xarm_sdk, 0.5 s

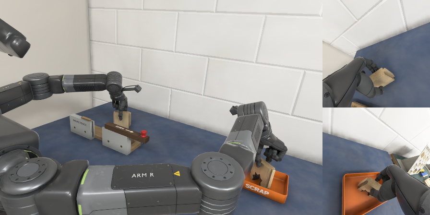R 633 -565 84, 0 -2 -100, 77 -63 2, 9, tips 15 30 124, 16 63 125, 7 45 62, -10 43 56, -22 42 51. L 670 97 67, 0 0 -100, -87 -49 0, 47, tips 15 -16 124, 24 -78 125, 6 -78 125, -10 -40 66, -21 -39 60. Base. Camera -100 -565 498, 81 46 -35, 52 -85 7
right.set_servo_cartesian([633.0, -565.4, 84.2, 178.9, 0.9, 50.7])
right.set_gripper_position(83)
right.move_thumb(15.5, 29.9, 124.3)
right.move_index(15.6, 63.2, 125.5)
right.move_middle(6.8, 45.2, 62.3)
right.move_ring(-9.8, 43.2, 56.1)
right.move_little(-22.0, 41.9, 50.9)
left.set_servo_cartesian([670.0, 96.7, 66.9, 179.9, 0.1, -60.8])
left.set_gripper_position(417)
left.move_thumb(14.7, -15.7, 124.1)
left.move_index(23.8, -77.6, 125.3)
left.move_middle(6.3, -78.0, 125.2)
left.move_ring(-9.7, -39.8, 66.2)
left.move_little(-21.4, -39.4, 60.0)
base.move(0.0, 0.0, 0.0)

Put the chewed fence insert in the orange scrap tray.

right.set_servo_cartesian([633.3, -565.2, 84.3, 178.9, 0.9, 50.7])
right.set_gripper_position(99)
right.move_thumb(15.5, 28.8, 124.3)
right.move_index(15.6, 64.4, 125.6)
right.move_middle(6.8, 45.3, 62.2)
right.move_ring(-9.9, 43.0, 55.9)
right.move_little(-21.5, 41.5, 51.2)
left.set_servo_cartesian([670.2, 96.6, 66.8, 179.9, 0.0, -60.8])
left.set_gripper_position(311)
left.move_thumb(14.7, -20.7, 124.1)
left.move_index(23.8, -70.5, 125.3)
left.move_middle(6.3, -70.9, 125.2)
left.move_ring(-9.7, -39.7, 66.2)
left.move_little(-21.2, -39.4, 60.1)
